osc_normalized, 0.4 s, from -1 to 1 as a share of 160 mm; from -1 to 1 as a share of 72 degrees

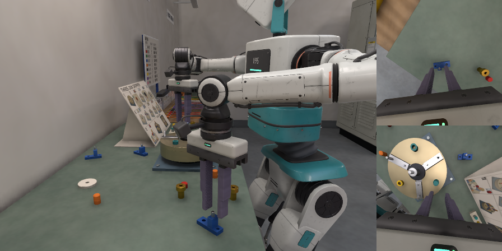R 389 -153 954, 0 0 -100, 60 -80 0, 38. L 385 384 876, 0 0 -100, 58 -82 0, 34. Base. Camera 509 881 1192, -13 -96 -24, -99 14 -1

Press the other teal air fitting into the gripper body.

[-0.113, -0.637, -0.146, 0.000, 0.002, -0.253, 0.40, 0.000, 0.000, 0.000, 0.000, 0.000, 0.000, 0.47, 0.000, 0.000, 0.000]
